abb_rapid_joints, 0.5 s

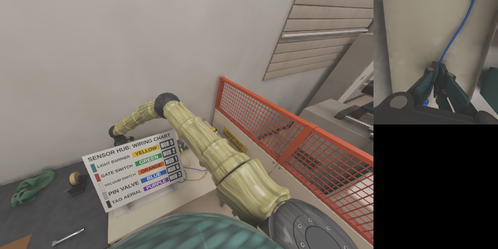R joints 95 -4 43 61 -60 -51 -26, 866 138 881, 5 1 -100, -98 19 -4, 3. Torso joints 821. Base. Camera 127 -36 1678, 69 -32 -65, -42 -91 0
MoveAbsJ [94.8,-4.4,42.8,60.7,-59.6,-51.1,-26.0], vmax, fine, tool0;
g_MoveTo 3.3;
Set_torso [820.9];
Set_base [0.0,0.0,0.0];

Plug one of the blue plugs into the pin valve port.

MoveAbsJ [94.7,-4.5,42.8,60.6,-59.5,-51.1,-26.0], vmax, fine, tool0;
g_MoveTo 20.5;
